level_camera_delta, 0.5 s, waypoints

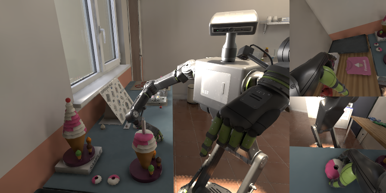R 47 634 935, 22 91 35, 84 0 -54, 48, tips 16 3 124, 15 89 125, 6 44 67, -10 40 59, -21 40 54. L 166 232 309, -7 98 16, 92 0 40, 72, tips 15 12 123, 15 -106 124, 7 -43 74, -10 -40 66, -22 -40 59. Base. Camera 648, -1 35 94, 100 4 0

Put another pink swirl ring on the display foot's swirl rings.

R496461492500507500485t500516500i501484500m500501497r499502497l500501498 L500500500500500500499t500500500i500499500m500500500r500500500l500500500 B500500500
